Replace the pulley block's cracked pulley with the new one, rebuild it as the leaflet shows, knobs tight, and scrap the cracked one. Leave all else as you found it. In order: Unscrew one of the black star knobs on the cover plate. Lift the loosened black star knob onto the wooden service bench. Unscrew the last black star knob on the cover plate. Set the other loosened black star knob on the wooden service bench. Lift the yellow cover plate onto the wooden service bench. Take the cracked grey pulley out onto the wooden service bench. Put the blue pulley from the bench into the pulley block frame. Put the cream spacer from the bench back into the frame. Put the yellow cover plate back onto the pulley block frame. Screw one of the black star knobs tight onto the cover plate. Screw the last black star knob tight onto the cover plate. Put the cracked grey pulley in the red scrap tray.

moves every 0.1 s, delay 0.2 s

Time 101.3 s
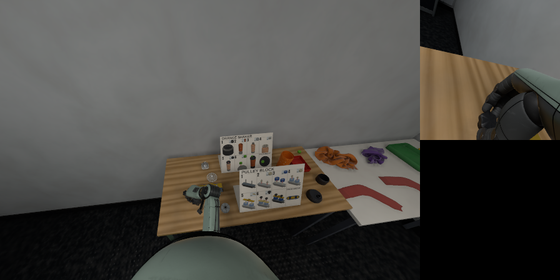C543 R478726347500600499416501554028t520532649i530578650m508580650r487551567e504671250 E495543

R513472518499482500500
R517484522499476499500
R519489525499473500500
R519490525499472500500
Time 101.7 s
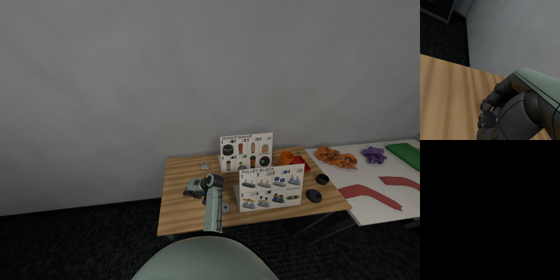C543 R483715354501600500404501530028t520532649i530578650m508580650r487551567e506669265 E495543

R519490524500472500500
R518491523500474500500
R515493519500479500500
R511497514500484500500
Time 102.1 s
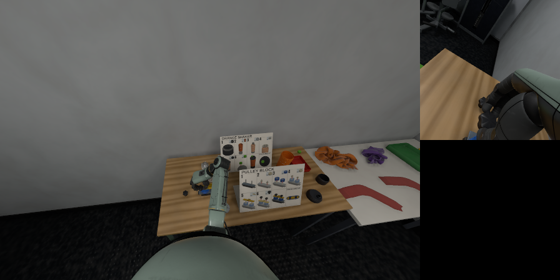C543 R491711363500600500400500493028t520532649i530578650m508580650r487551567e510660288 E495543

R507506508500490499500
R504513504500496499500t501526492i499487496
R501514501
R500509500
